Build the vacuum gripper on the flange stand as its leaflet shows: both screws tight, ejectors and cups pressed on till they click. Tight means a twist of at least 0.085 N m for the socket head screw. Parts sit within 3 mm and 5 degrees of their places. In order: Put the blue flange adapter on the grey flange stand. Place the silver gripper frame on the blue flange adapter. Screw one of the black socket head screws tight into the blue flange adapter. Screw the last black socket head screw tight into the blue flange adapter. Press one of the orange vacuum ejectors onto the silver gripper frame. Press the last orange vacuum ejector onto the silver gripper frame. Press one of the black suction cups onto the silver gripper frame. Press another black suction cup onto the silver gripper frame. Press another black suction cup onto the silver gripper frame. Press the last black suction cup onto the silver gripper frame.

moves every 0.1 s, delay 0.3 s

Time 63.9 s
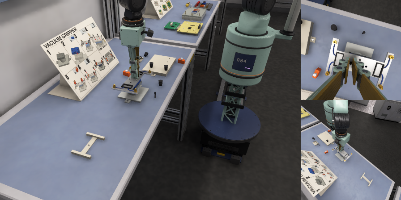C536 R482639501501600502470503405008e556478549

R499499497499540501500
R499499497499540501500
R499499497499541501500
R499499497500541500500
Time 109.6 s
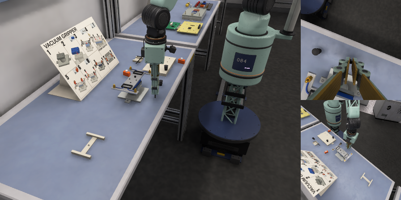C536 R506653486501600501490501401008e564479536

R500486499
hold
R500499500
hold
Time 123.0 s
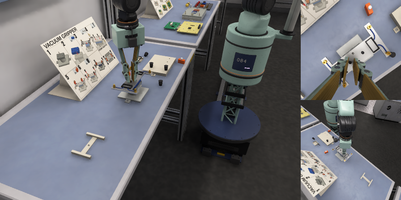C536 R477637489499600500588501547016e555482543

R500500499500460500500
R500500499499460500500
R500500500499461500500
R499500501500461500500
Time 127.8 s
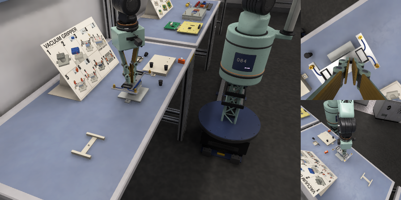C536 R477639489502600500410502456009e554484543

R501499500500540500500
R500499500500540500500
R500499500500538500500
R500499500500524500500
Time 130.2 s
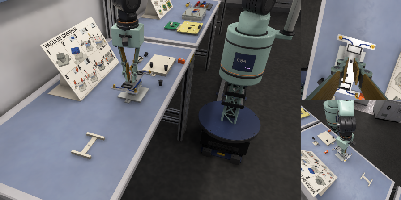C536 R478637489502600499401502514016e555483543

R501501500500461500500
R500500500500461500500
R500499500500460500500
R500499499500460500500
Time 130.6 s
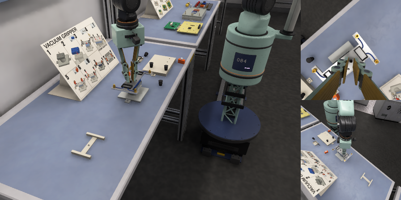C536 R478637489502600500411502453016e555482543

R500500499500460500500
R500501500500461500500
R501501501500461500500
R501501500500460500500
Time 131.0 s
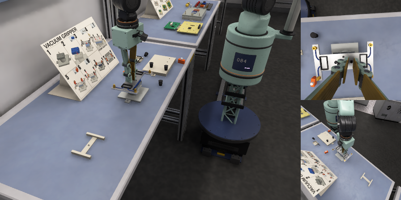C536 R478637489501600501455501411016e555482543

R500500500500460500500
R499500500500460500500
R499499500500460500500
R499500499500461500500
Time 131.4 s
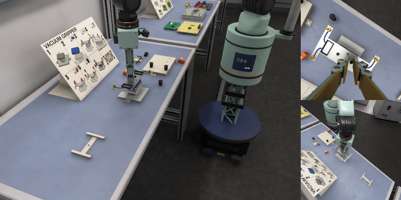C536 R478637489501600501515501401016e555482543

R499500500500461500500
R500500500500460500500
R500500500500460500500
R500500500500460500500
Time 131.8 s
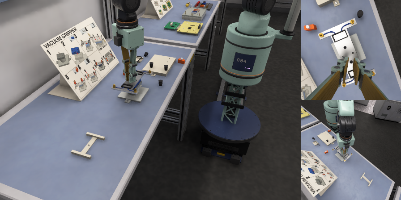C536 R477637489500600501569501428016e555483543

R500500500500461500500
R501500500500461500500
R500500500500460500500
R500500500500460500500
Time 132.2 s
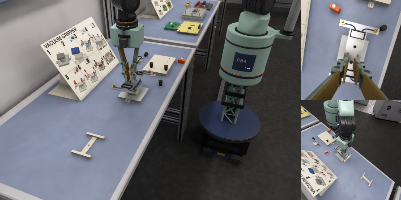C536 R477637489499600501598501482016e555483543

R500500500500461500500
R500501500500461500500
R500500500500460500500
R501500500500460500500
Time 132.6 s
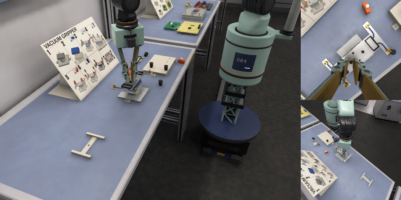C536 R477637489499600500591501542016e555483543

R501500500499460500500
R500500500499460500500
R499500501500461500500
R500500500500461500500
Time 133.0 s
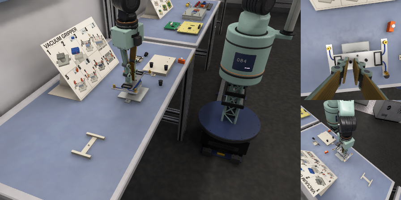C536 R477637489499600499549501587016e555483543

R500500500500460500500
R500499500500461500500
R501501500500473500500
R501505500500489500500
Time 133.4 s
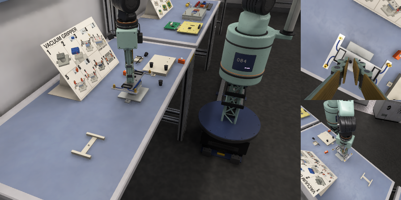C536 R477637489500600498490502600016e555483543

R500505500
R500502499500500500484
R500500500
R500500500
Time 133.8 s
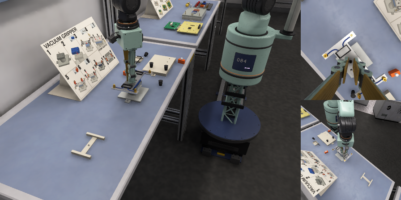C536 R478638489500600498459502591016e555483543

hold
R500501500500501500500
R500501500500513500500
R499500500500529500500
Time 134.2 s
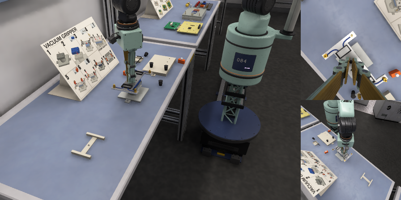C536 R478639489500600498459502591008e554483543

R499500501500538500500
R499500501500540500500
R499500501500539500500
R499500501501540500500
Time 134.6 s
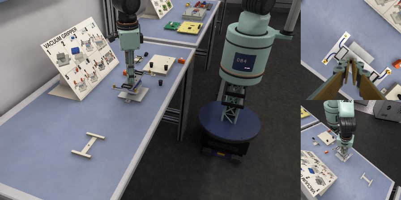C536 R478639488500600498487502599008e554483543

R499500501501540500500
R500501501500540500500
R500501502500540501500
R499501502501540500500
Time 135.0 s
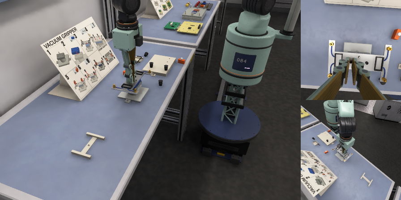C536 R478639488499600499547501588008e554483543

R499501502501540499500
R499501502500540499500
R500501502500540500500
R500501502501540500500
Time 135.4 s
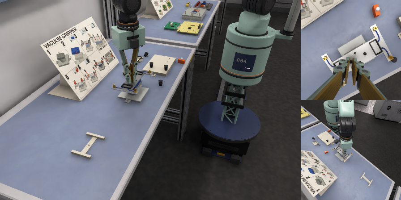C536 R477639488498600500589502545008e555483543

R500501502502540500500
R500501502501540500500
R501501502500540499500
R501501503500540499500
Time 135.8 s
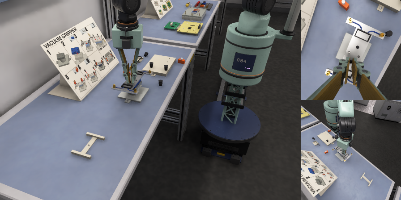C536 R477639488498600500599502485008e554483543

R501501502501540499500
R501501502501540500500
R501501502501540499500
R501501502500540499500
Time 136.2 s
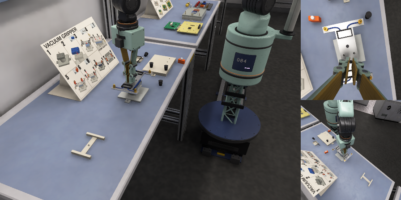C536 R477639489499600501572501430008e554483543

R501501502500540499500
R501501501501540499500
R501501501501539499500
R501501500500540500500
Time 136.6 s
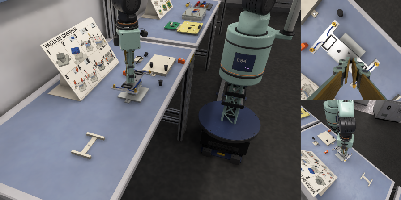C536 R477639489500600501518501402008e554483543

R501501500500540500500
R501501500500540499500
R501501501500540499500
R501501501500540500500
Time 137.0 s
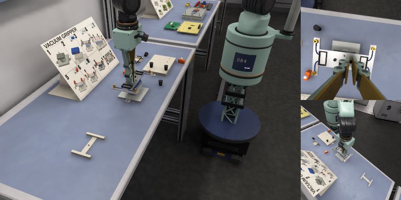C536 R477639489501600501457501410008e554483543

R500500501500540500500
R500500501500540499500
R500500501500539499500
R500500500500539500500
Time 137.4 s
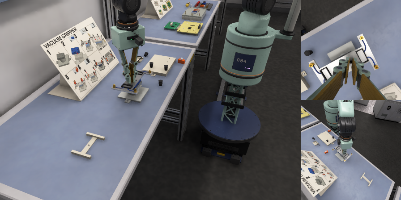C536 R478639489502600500413501451008e554483543

R500500501500540500500
R500500500500540500500
R500500500500540500500
R500500500501537500500
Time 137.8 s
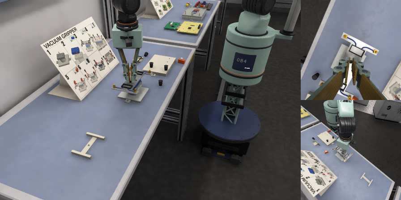C536 R478639489502600499401502510008e554483543

R499500500500522500500
R499500500500507500500
hold
hold
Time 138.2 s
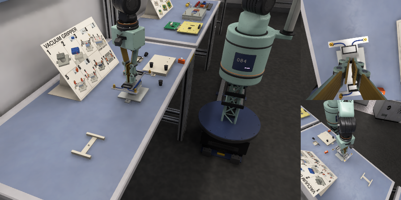C536 R478639489501600498422502562008e554483543

R499500501500499500515
R499500500500499500508
hold
R500501500
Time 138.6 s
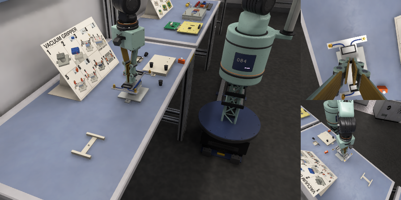C536 R478639489501600498423502564008e554483543

hold
hold
R500499500500497500500
R500498500500483500500
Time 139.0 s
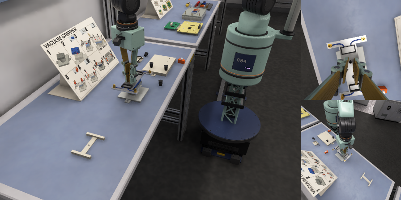C536 R478639489501600498423502564016e554483543

R500496500500468500500
R500496500500461500500
R500497500500460500500
R500500499500460500500
